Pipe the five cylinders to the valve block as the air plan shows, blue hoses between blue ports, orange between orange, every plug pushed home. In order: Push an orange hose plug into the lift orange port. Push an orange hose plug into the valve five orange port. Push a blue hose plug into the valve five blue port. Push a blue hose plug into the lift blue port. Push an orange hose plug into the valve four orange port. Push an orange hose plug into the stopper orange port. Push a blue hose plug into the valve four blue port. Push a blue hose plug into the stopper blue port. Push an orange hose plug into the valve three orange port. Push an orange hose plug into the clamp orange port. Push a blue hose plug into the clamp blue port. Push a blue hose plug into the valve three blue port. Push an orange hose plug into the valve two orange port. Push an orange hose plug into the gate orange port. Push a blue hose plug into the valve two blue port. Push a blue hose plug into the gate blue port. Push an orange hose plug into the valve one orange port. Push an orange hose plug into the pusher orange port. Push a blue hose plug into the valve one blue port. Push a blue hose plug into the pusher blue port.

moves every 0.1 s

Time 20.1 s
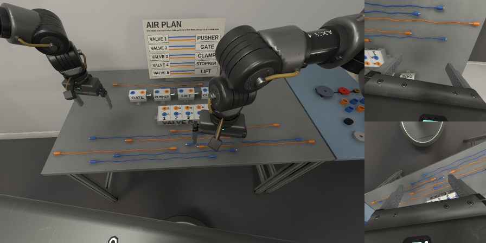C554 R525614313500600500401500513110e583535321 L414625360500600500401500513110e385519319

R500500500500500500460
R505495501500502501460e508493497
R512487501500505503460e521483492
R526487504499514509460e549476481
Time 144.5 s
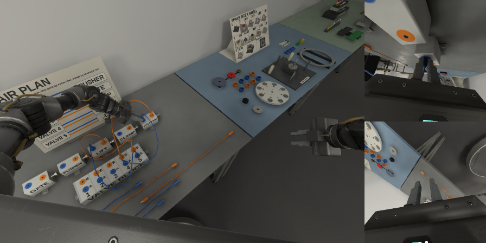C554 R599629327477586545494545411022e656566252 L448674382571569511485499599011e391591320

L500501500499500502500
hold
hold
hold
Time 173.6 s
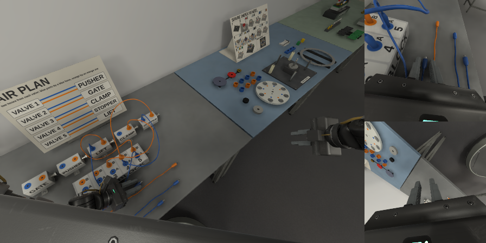C554 R599629327477586545494545411022e657566251 L453686303564557551562500422022e364603277

L500502499
hold
L500500500500500500478
hold
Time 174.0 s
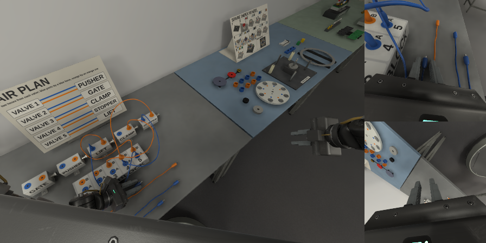C554 R599629327477586545494545411022e657566251 L453686302564557551562500422020e364604277

hold
hold
hold
hold
L509492488e502503500
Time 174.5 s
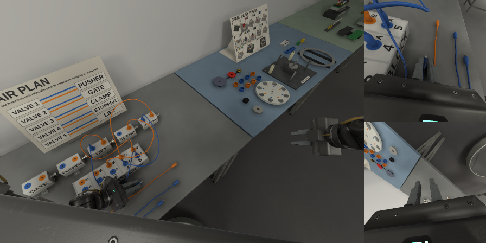C554 R599629327477586545494545411022e657566251 L453686302564557551562500422011e364604277

L518482477499500499500
L524462472495498496500
L521446478490496493500
L512435492483493488500
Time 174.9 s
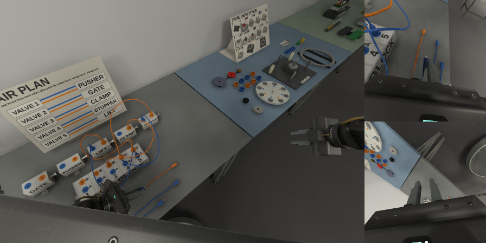C554 R599629327477586545494545411022e657566251 L460673294565558549564492424011e363603275

L503434507477490485500e476452510
L493438520472488483500e474436514
L487446528470487484500
L482456533468485487500
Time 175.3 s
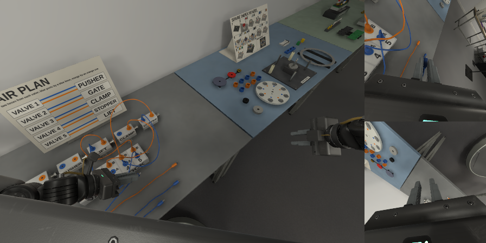C554 R599629327477586545494545411022e657566251 L459649299571559539569455444011e353581279

L480463535467484489500
L476470539465481491500
L472476543463478493500
L470484546462475494500
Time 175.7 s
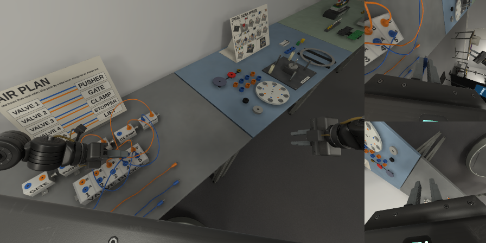C554 R599629327477586545494545411022e657566252 L449635316570565527569428496011e348562277

L470491547462474496500
L471498547464472497500
L472502546465471498500
L472509544465469498500
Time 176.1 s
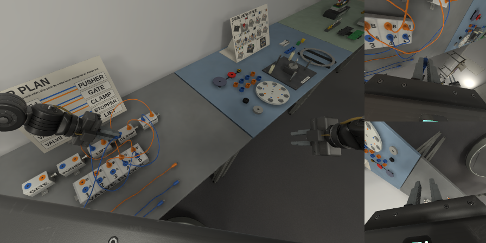C554 R599629327477586545494545411022e657566251 L438635334565573519555437555011e349558281

L473515542466468498500e512498527
L474522540467467499500
L476527539468467499500
L478535535470467500500
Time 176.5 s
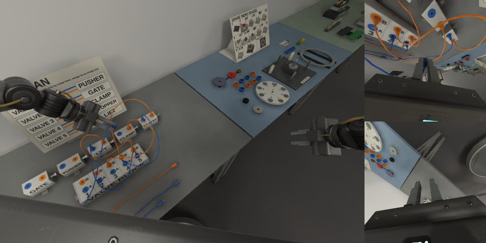C554 R599629327477586545494545411022e657566251 L428644349561579512519471594011e354559292

L479541532472467500500
L483546526477473500500
L487549520485481500500
L492543513493490500500
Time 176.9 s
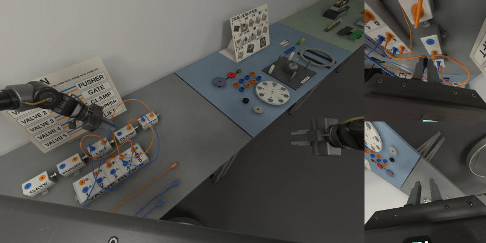C554 R599629327477586545494545411022e657566251 L422660358558581508489498599011e363567303

L495534506
L498519502500499501500
L499508500
L500501500
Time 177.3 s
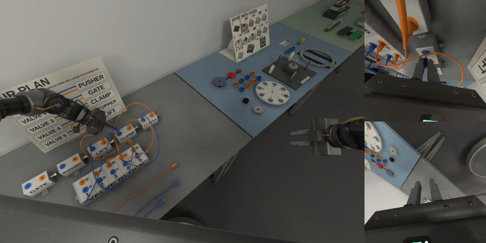C554 R599629327477586545494545411022e657566251 L421669360557582509485500599011e366572306

hold
hold
hold
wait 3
L500501500
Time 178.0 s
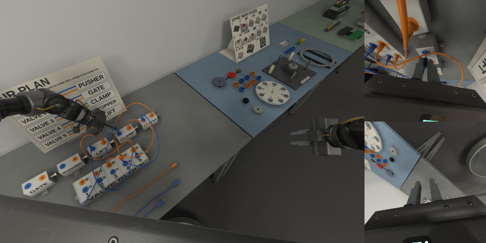C554 R599629327477586545494545411022e657566251 L421669360557582509485500599011e366573306

L500504500
L500506500e503501504
L500506500
L500506500
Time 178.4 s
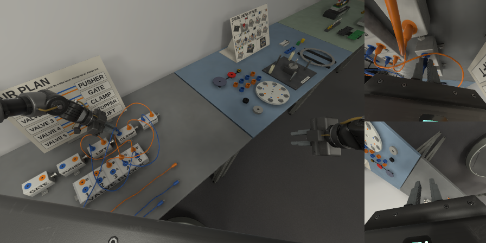C554 R599629327477586545494545411022e657566251 L421671360557582509485500599011e367573306

L500506499
L499506500
L499507500
L499509500
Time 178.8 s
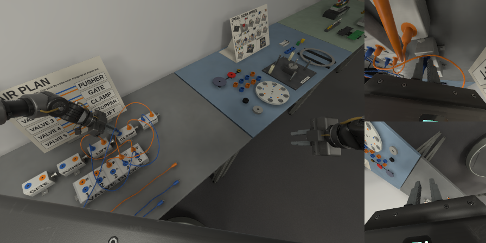C554 R599629327477586545494545411022e656566252 L421673361558581509485500599011e367574307

L500510500
L500512500
L500511500
L499512500
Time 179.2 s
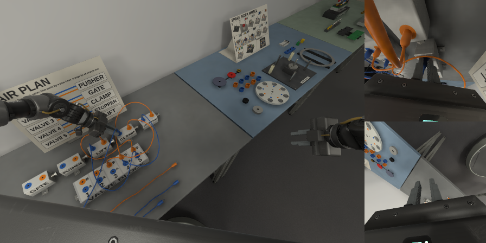C554 R599629327477586545494545411022e656566252 L421674361558581509485500599011e368575308

L500501501500500501500
L499501500499500501500
hold
hold
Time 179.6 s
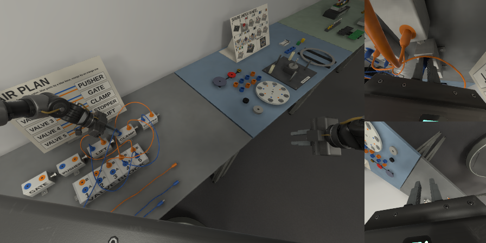C554 R599629327477586545494545411022e657566251 L421674360558581508485500599011e368575306

hold
hold
L500499500
hold
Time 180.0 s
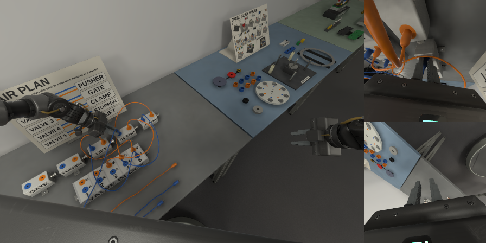C554 R599629327477586545494545411022e657566251 L421674360558581509485500599011e368575307

L500498500
hold
hold
L500499499
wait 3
L500500499500500500514
L500500499500500500511
hold
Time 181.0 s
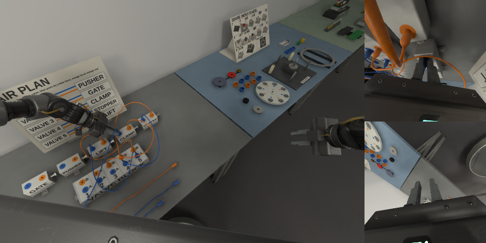C554 R599629327477586545494545411022e657566251 L421674360557581509485500599014e368575307

hold
L498497500
L492489500
L485477499
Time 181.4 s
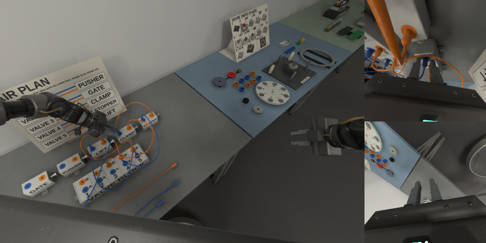C554 R599629327477586545494545411022e657566251 L421673360557581509485500599022e367574306

L478463497
L475454493499498504500
L478450490497495512500
L487453487495491522500
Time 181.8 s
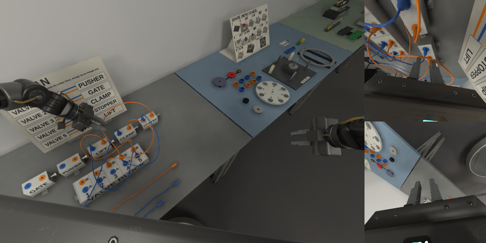C554 R599629327477586545494545411022e657566251 L411656358552585510482500598022e359563299

L500464483491487531500
Re500501500 L510475481489484536500e526474537
L518484480486484538500e549476560
L521488480484484538500e573469572
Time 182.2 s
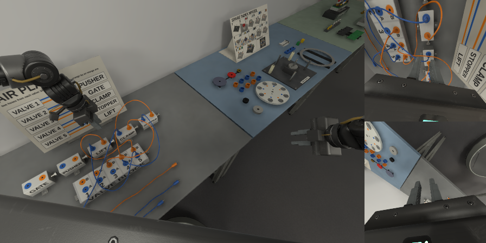C554 R599628327477586545494545411022e657566252 L413644350509600502462501593022e367552310

L522490479482484537500e594466573
L520490480482484535500e605467563
L517491481482486531500e599479546
L515492485485488524500e584489530
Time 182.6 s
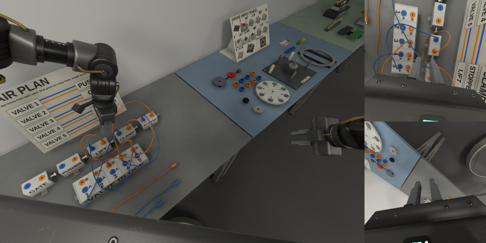C554 R599629327477586545494545411022e656566251 L421641342467591476443501582022e403541334

L511495489489492516500e560499517
L507497493494495509500e535499508
L503499496497498504500
hold
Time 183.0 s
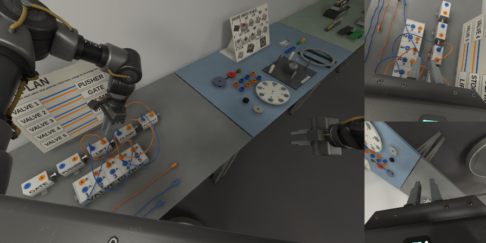C554 R599628327477586545494545411022e656566251 L424639339455582464437500577022e419540338

hold
hold
hold
B496500500
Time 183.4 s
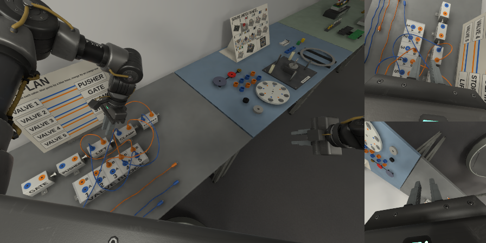C554 R599628327477586545494545411022e656566251 L425639339455582464437500578022e420540339

B487500500
B473500500
B460500500
B449500501
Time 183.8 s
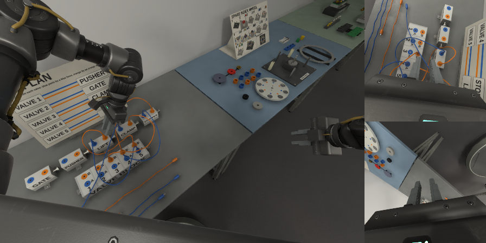C554 R599629326477587544494544410022e656566247 L425639338455582463437500578022e419540334

B441500501
B436500501
B433500500
B435500500
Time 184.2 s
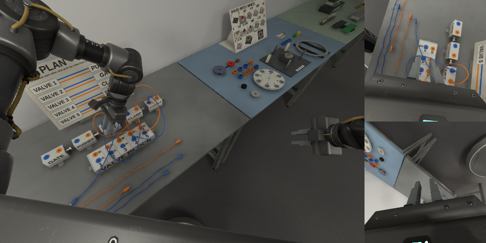C554 R599628327477586545494545411022e657566251 L425639339455582464437500578022e420540339

B440500500
B447500500
B457500500
B470500500
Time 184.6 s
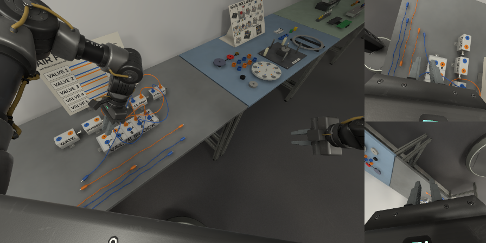C554 R599628327477586545494545411022e657566253 L425638340455582464437499578022e420540340

B484500500
L500502504 B495500505
B500500518
L499501502 B501500537
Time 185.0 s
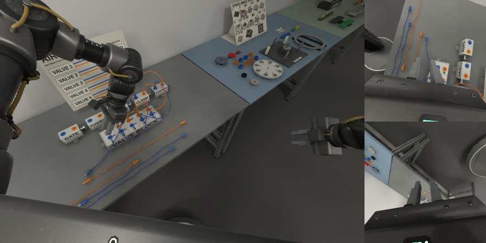C554 R599628327477586545494545411022e656566253 L425639339455582464437500578022e418540338

R497499501 B501500553
L496500498 B500500563
B500500566
R499500500 B500500563
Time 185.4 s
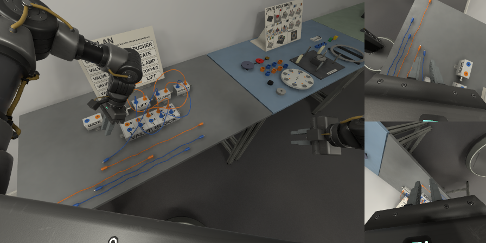C554 R599628327477586545494545411022e657566252 L424639339455582464437500578022e420540339

B500500553
R502501500 B500500538
B500500519
R502500498 L502499499
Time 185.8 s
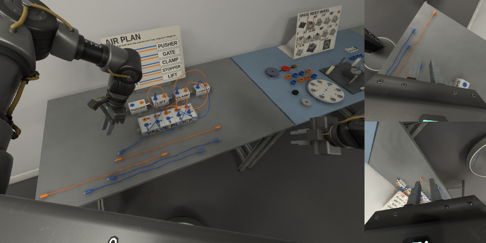C554 R599628327477587545494545411022e657566252 L424639339456582464437500578022e420540338

R502500498
hold
hold
hold
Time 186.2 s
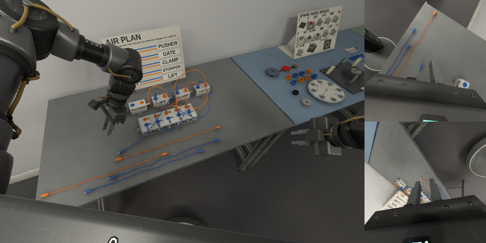C554 R599628327477586545494545411022e656566252 L424639339455582464437500578022e419540339

hold
hold
hold
L506497503e510496501
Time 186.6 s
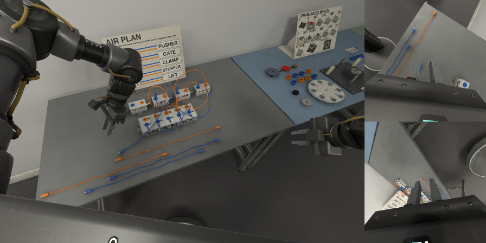C554 R599628327477586545494545411022e657566251 L425639339455582464437500578022e420540339

L511499508e519493502
L518521515499501500500e532513506
L523547519e542539508
L524566519500502500500e544560505
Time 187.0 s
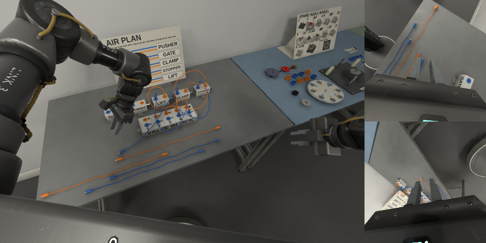C554 R599629327477586545494545411022e657566252 L431647344455581463437501578022e431546341

L520570517501503500500e540564498
L509565509501503500500
L500557501501503500500
L492541495
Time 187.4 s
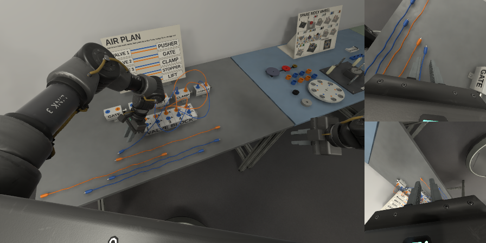C554 R599628327477586545494545411022e656566251 L435669348454581464439501580022e444569338

L490526493
L492512496
L497505498
hold
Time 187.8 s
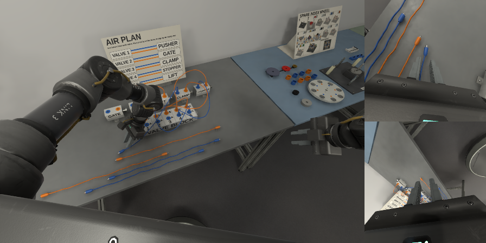C554 R599628327477586545494545411022e657566251 L433678346453582466440500580022e443574338

hold
hold
L493502495
L486504490
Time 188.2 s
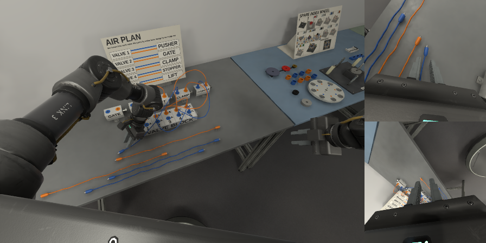C554 R599628327477586545494545411022e656566251 L432678346453582466441500580022e442574338

L482508487500498499500
L484511488501497499500e476508498
L489514492e484516496
L494514496e494518496
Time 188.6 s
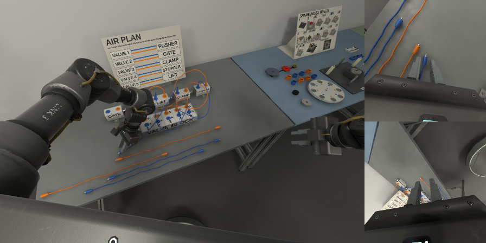C554 R599628327477586545494545411022e657566251 L426683341455582465438500579022e434577337

L498512499
L500508500
L500504500
L500502500
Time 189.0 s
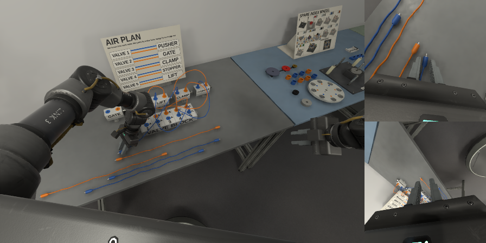C554 R599628327477586545494545411022e656566251 L426686341455582465438500579022e434580336

hold
L500500499500500500478
hold
hold
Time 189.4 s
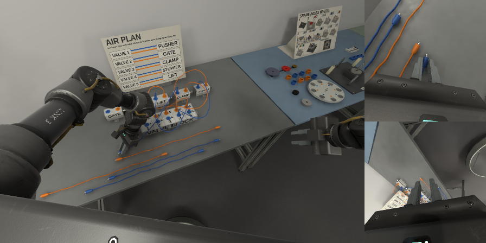C554 R599628327477586545494545411022e657566251 L426686341455582465438500579012e434580336

hold
hold
hold
L501485498
L503470495501500499500
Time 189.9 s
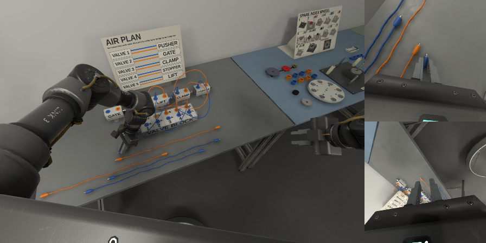C554 R599628327477586545494545411022e657566251 L426685341455582465438500579011e433579336

L511459491506498492500
L519457487511497485500e436456499
L529456492518496477500e425458491
L539458501523495471500
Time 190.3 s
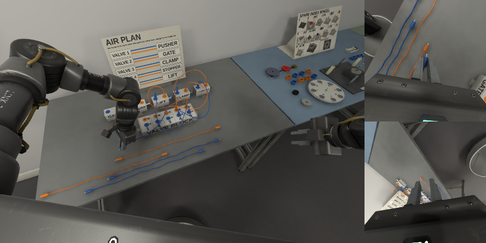C554 R599628327477586545494545411022e657566251 L435666337476595481436499577011e412563337

L548462513527494468500
L553467525528493468500
L555474536528493469500
L554480546528494470500e469513482
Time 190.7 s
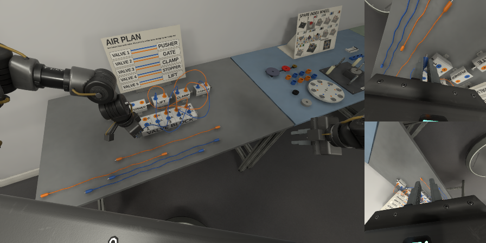C554 R599628327477586545494545411022e657566252 L455654348517597518429499570011e391557329

L551488552528495472500
L548495558528495474500
L542507561526495476500e496551487
L536518562524495478500e509557490
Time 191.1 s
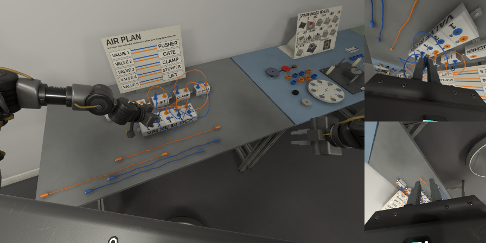C554 R599628327477586545494545411022e657566252 L474653371544574550424501565011e386570324

L528529554520496483500e520556494
L521538543515497489500e528550497
L512537527509498494500e526538498
L506532514
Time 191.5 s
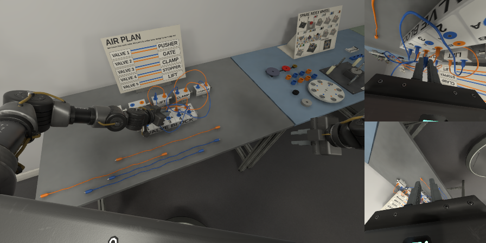C554 R599628327477586545494545411022e656566251 L481666386551558563422500563011e395588322

L501522504
L500511501
hold
hold
